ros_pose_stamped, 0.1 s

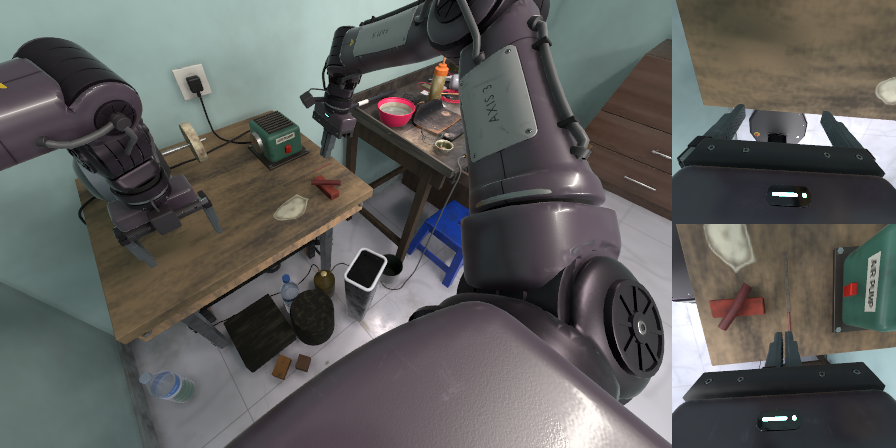R 615 -412 60, 7 24 -97, 100 0 7, 3. L 513 -10 98, 0 0 -100, 0 -100 0, 110. Camera 117 -50 497, 50 -40 -77, -62 -78 0
right_pose: {position: {x: 0.6146, y: -0.4117, z: 0.0605}, orientation: {x: -0.698, y: -0.704, z: -0.112, w: 0.061}}
right_gripper: {position: 0.0029}
left_pose: {position: {x: 0.5125, y: -0.0100, z: 0.0980}, orientation: {x: -1.000, y: 0.000, z: 0.001, w: 0.001}}
left_gripper: {position: 0.1100}

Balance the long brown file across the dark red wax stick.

right_pose: {position: {x: 0.6171, y: -0.4051, z: 0.0601}, orientation: {x: -0.700, y: -0.699, z: -0.125, w: 0.072}}
right_gripper: {position: 0.0239}
left_pose: {position: {x: 0.5123, y: -0.0099, z: 0.0981}, orientation: {x: -1.000, y: 0.000, z: 0.000, w: 0.000}}
